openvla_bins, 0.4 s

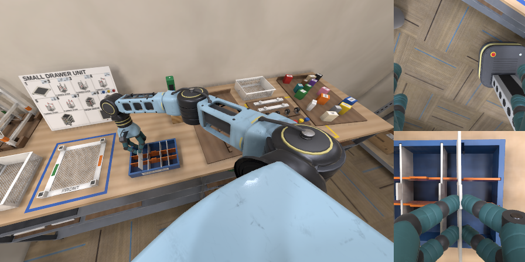R -270 80 607, 14 81 57, -97 24 -10, 0, tips 18 -5 131, 19 8 131, -19 7 130, -19 -6 129. L -533 246 137, 0 60 80, 75 -53 40, 112, tips 19 66 131, 19 -66 131, -19 -66 131, -19 66 131. Base. Head -41 53. Camera 1401, 0 -60 -80

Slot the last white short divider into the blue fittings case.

127 131 130 119 124 138 0 128 128 128 128 128 128 128 127 128 128 127 129 128 128 128 128 128 128 255 128 128 128 128 128 128 128 128 128 128 128 128 128 128 128 128 128
